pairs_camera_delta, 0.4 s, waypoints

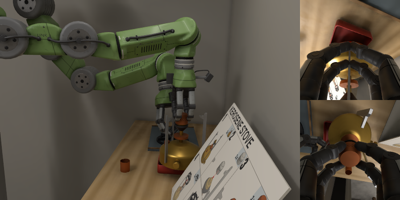R 101 50 872, -2 98 22, 11 22 -97, 13, tips 20 -13 145, 18 15 145, -18 16 145, -18 -17 145. L 74 112 977, 9 99 -14, 96 -4 27, 0, tips 19 5 145, 18 -5 145, -18 -7 146, -18 6 146. Base. Camera 427, 2 -97 -22

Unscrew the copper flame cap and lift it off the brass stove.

R: position x=-1 y=-3 z=-1 rotation rx=+0.5 ry=-33.4 rz=-7.5 grip=-13 thumb thumb_x=-2 thumb_y=+21 thumb_z=-11 index index_x=+2 index_y=-35 index_z=-20 middle middle_x=+2 middle_y=-35 middle_z=-20 ring ring_x=+2 ring_y=+37 ring_z=-21 | L: position x=+0 y=-1 z=+0 rotation rx=-0.1 ry=+0.0 rz=-0.1 thumb thumb_x=+0 thumb_y=-22 thumb_z=-15 index index_x=+0 index_y=+33 index_z=-23 middle middle_x=+0 middle_y=+36 middle_z=-25 ring ring_x=+0 ring_y=-35 ring_z=-25
